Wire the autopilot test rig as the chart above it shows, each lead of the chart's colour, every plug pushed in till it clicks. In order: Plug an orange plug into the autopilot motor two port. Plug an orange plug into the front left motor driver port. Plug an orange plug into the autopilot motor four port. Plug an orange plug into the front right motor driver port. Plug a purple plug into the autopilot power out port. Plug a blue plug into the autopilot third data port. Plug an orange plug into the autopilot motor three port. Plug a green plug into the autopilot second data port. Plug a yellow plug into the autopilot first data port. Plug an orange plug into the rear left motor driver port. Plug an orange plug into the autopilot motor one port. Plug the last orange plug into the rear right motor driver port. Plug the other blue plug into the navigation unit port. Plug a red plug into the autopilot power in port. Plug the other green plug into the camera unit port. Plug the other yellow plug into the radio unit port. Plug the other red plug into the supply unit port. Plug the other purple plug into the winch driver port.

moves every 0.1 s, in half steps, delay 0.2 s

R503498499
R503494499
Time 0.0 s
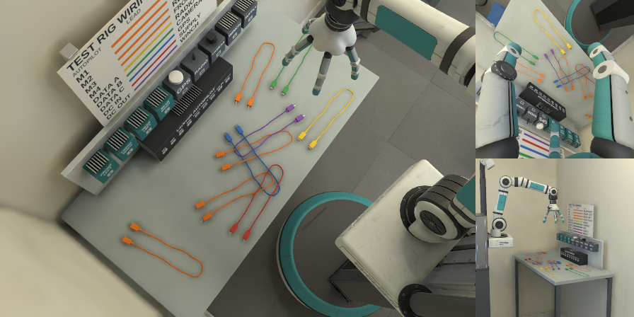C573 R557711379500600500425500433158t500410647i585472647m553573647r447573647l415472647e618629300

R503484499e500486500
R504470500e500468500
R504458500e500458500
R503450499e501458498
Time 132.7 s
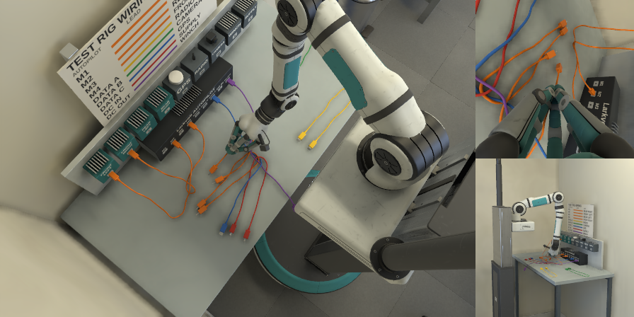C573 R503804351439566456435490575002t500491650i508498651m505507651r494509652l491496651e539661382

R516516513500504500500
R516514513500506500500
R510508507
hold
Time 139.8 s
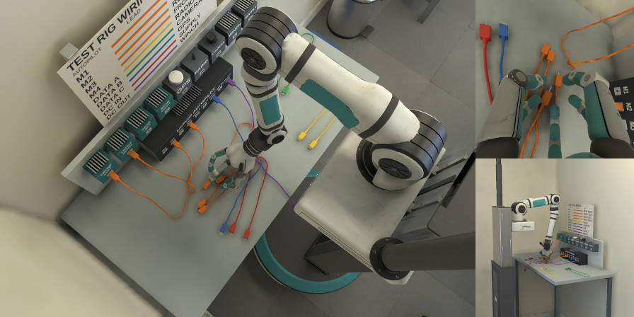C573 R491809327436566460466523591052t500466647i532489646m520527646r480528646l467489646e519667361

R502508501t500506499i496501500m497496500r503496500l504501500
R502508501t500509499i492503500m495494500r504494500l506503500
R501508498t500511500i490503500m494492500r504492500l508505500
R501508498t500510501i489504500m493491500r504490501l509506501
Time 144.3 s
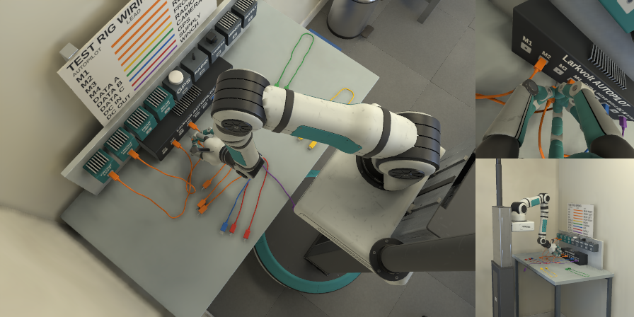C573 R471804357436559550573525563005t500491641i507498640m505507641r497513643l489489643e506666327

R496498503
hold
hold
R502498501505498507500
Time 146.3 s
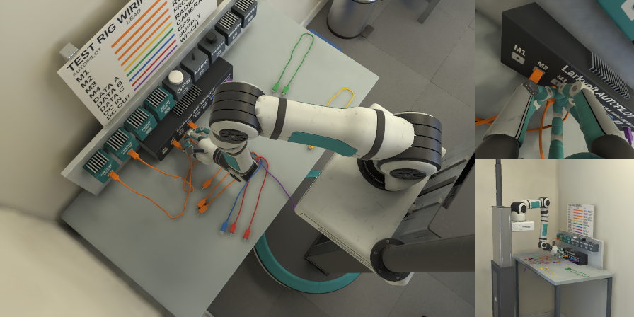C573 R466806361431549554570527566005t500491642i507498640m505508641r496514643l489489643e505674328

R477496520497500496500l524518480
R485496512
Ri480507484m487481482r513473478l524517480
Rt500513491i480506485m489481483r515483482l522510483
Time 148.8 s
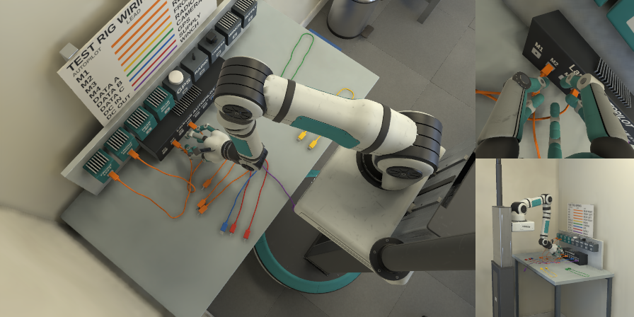C573 R471802356425557533554524581040t500472647i527492647m516523647r484523647l474491647e508665338

R510492494496474494500
R510492494498474495500
R510492494498474495500
R510492494496476494500
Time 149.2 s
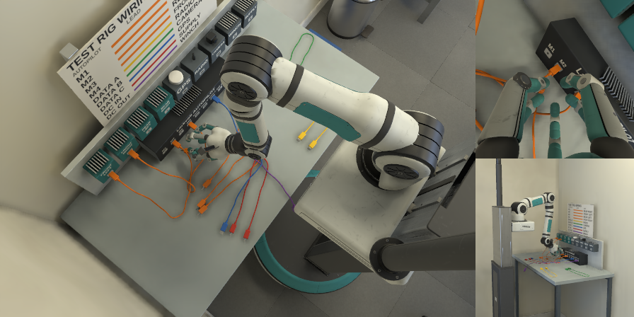C573 R473801354423561518539523589040t500472647i527492647m516523647r484523647l474491647e512661346

R510492494496476494500
R510494494496476494500
R506494496497482496500
hold
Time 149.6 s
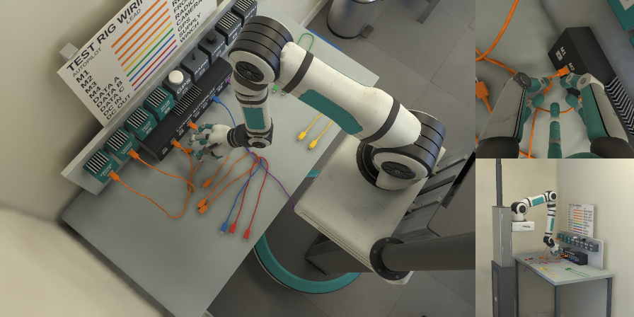C573 R474800351424565503523523594040t500472647i527492647m516523647r484523647l474491647e517657353

R502498501500498500500
hold
Rt500501500i498500500m500499500r500499500l502501500
R497510501t500504500i495501500m498496500r502496500l505502500
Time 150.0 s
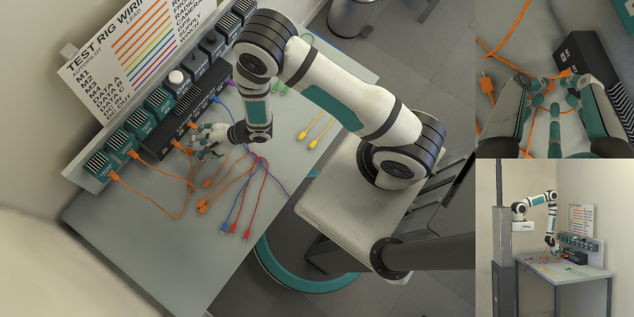C573 R474800351424565500520523595040t500472647i527492647m516523647r484523647l474491647e518657354

R487526503t500505500i494501500m497496500r503496500
R483532503t500505500m497496500r503496500
R485528504t500504498i494502497m497496498r503495498l506502497
R490524502t500501500i499500500m499499500r501499500l501500500
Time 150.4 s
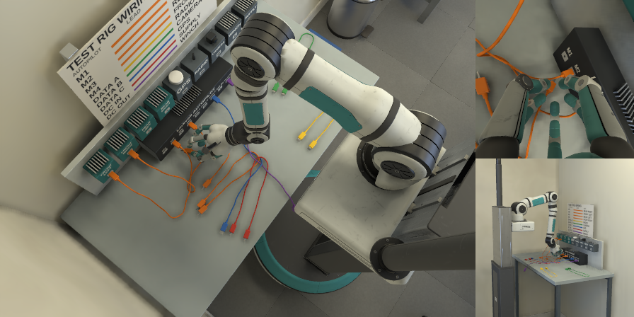C573 R472804352424565500520523595031t500477647i522493647m514520647r486519647l478493647e516662354

R493522501m500499500r500499500
R494516499i502500501m500500501
R496514498i499501500l501500500
R498510499t500504500i496502500m498497500r502497500l504501500
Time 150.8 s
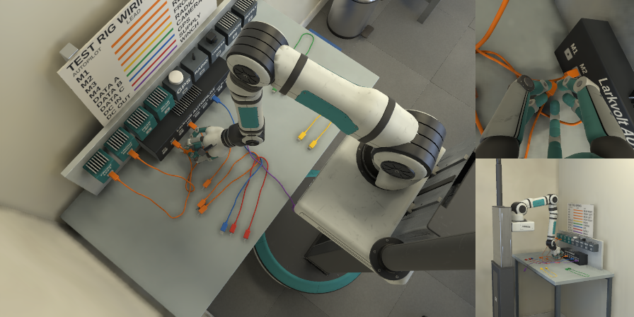C573 R469810352424565500520523595028t500478647i521493647m513518646r487518646l479493647e514667354

Rt500505500i495502500m497496500r503496500l505502500
R504502500t500505500i495502500m497496500l505502500
Rt500505500i495501500m497496500r502496500l505502500
R504502500t500504498i494502497m497496497r502496498l506502497
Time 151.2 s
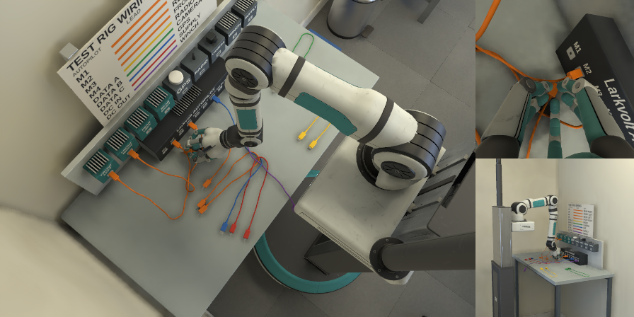C573 R469811352424565500520523595020t500482647i517495647m511515647r490515646l483495647e514668353

Rt500501500i499500500m499499500r499500501l501500500
Rt500501500i498501499m499499499r500499500l502500499
R504498500t500506498i491503496m495493496r504493496l508503496
R506496501t500499500i500500501m501501500r499500500l499500500
R511492501t500499501i502499501m500501501r499500501
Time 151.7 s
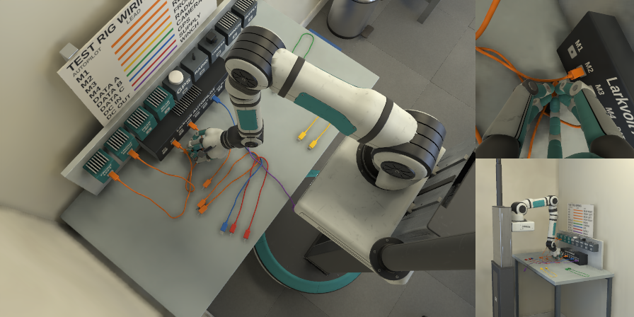C573 R469812352424565500520523595014t500485646i513496646m509512646r492513646l487496646e514669354

R513486500t500498501m501502502l497499502
R515484501
R516484499500498500500
R516482499500496500500m500499500
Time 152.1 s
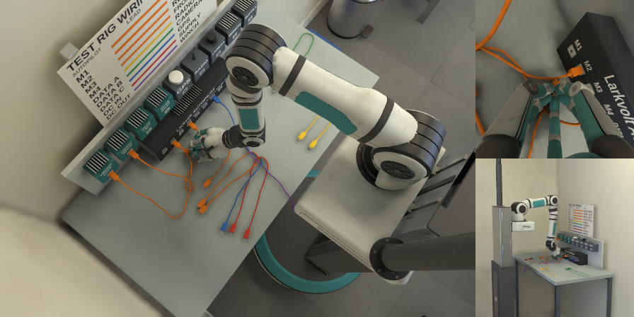C573 R471810352424565500520523595013t500485647i513496647m508512646r491512646l487496646e515667354

R519480498500490500500
R521478499500482500500
R515482501500486500500
hold
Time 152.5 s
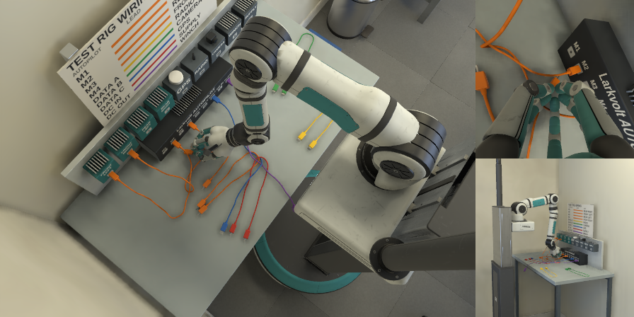C573 R474806351425566495514523596013t500485647i514495647m508512646r491512647l487496647e518663358

hold
hold
hold
R496498498499504502500t500498500i502499500m502502500r499502500l497499500
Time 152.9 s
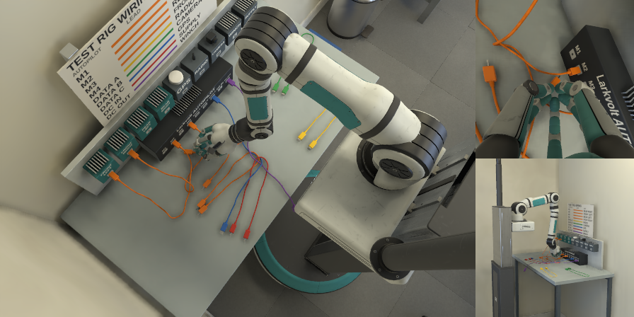C573 R476805351425566492510523597013t500485647i514495647m508511646r491512647l487496647e519662359

R491500496499508502500t500494500i506498500m504505500r497505500l494498500
R487502494500510500500t500492500i508498500m505507500r496506500l492497500
R487504496500510500500i506498500l494498500
R490504497500510500500
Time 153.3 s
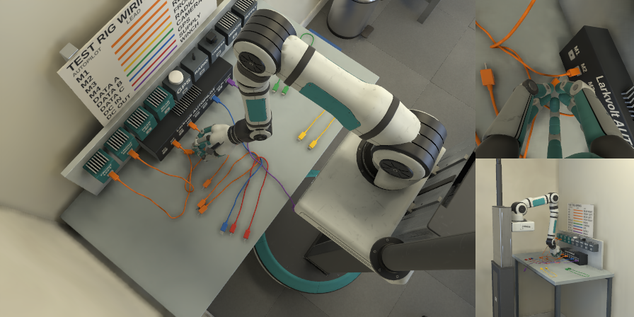C573 R474805351425565495514524596019t500482646i516494646m510514646r490514646l484495647e517663356

R491506500500510500500
R489508499500510500500r499501500
R489512499500510500500
R491514500502510501500
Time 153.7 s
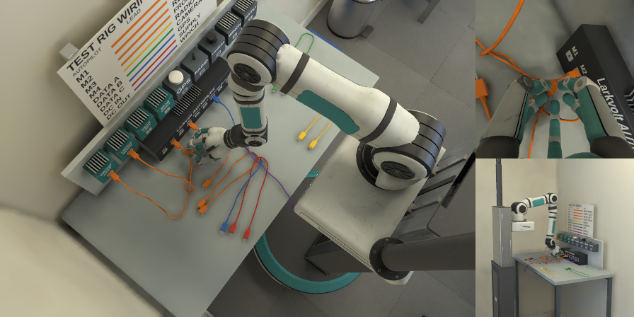C573 R471807350425566500521524595029t500477646i521493647m514518646r487518647l479493647e514664352

R496514500502508501500
R497514501500504500500
R497514501500502500500t500501500i498501500m499499500r501499500l502501500
R500512500t500505500i496502500m497496500r502496500l505502500
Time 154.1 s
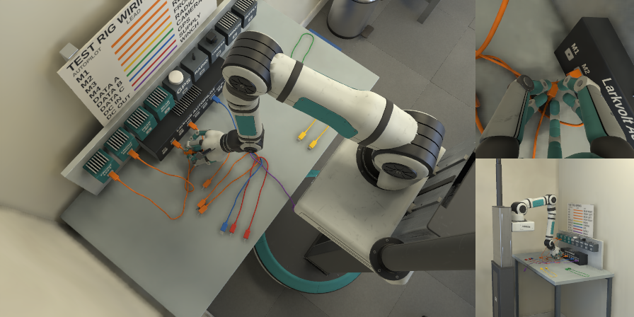C573 R469810350425566506527523593029t500477646i521493647m514518646r487518646l479493647e512668349

R503508499r502496500
R504506500t500505500i494502499m497496500r501496500l504502500
R504506500t500505500i498501499m497496500r501495500l504502500
R504506500t500504498i490503495m496495497r502494497l506503497
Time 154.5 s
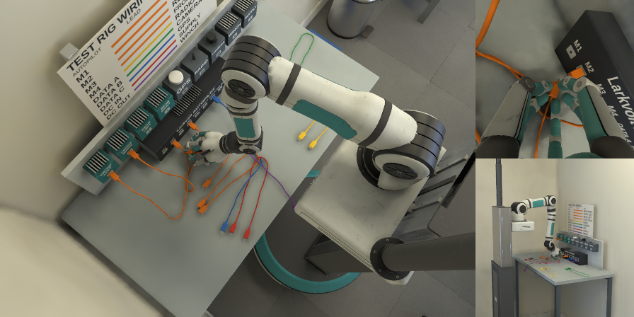C573 R468812350425565506528523593021t500482647i521494648m511515647r491516646l483494647e511670349

Rt500514492i479507487m488484488r510483488l518508488
R504502500t500521486i469510478m482476478r515475479l527512478
Rt500517490i477507485m486481484r513480484l523510483
Rt500513492i482506488m488485487r511484487l520507486
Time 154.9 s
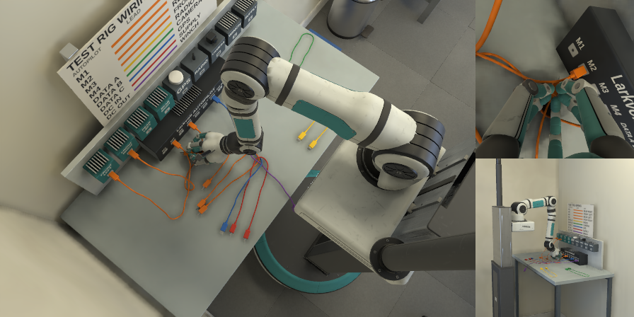C573 R469813350425566506528523593005t500489644i509497642m506508643r495509643l490495644e511670349

Rt500511492i484506489m489486488r510486488l518506487
Rt500495503i506499505m503505504r496505505l494499504
Rt500501500i499501500m499499500r500499500l502501499
Rt500506497i491503495m494492494r505493495l509504494
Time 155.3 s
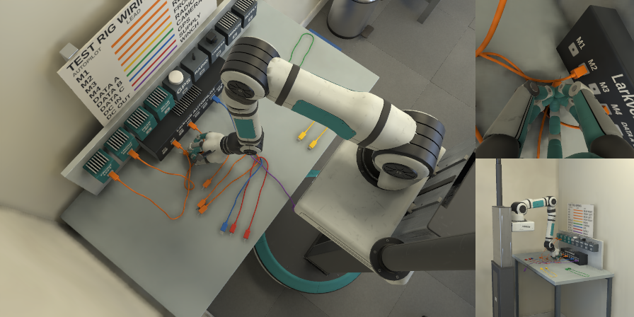C573 R469813350425566506528523593003t500489644i509497643m506508643r495507643l492497643e511671349

R507500504500496500500t500498501i502500501m500502501r497503503l498500501
R513500504500490500500t500498502i504499503m501503502r496505504l495500503
R519500507499486502500
R523500507500484500500m500501501r496505504l495501503
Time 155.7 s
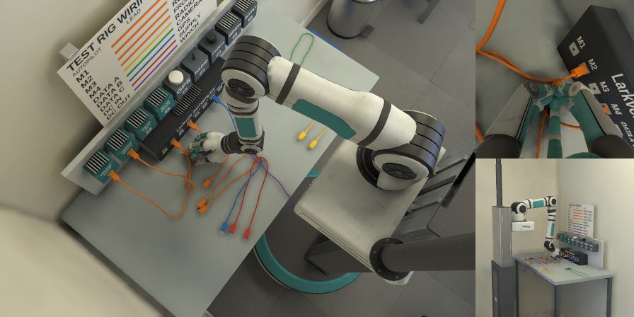C573 R470813351425566504525523594009t500486646i511496645m508510646r495508644l489495645e512670351

R523500507500482500500i501500500r497504503l495501502
R521500506498482499500
R521500506498484499500l495501502
R520500505500486500500t500499500i501500500m501501500r497504501l493500502
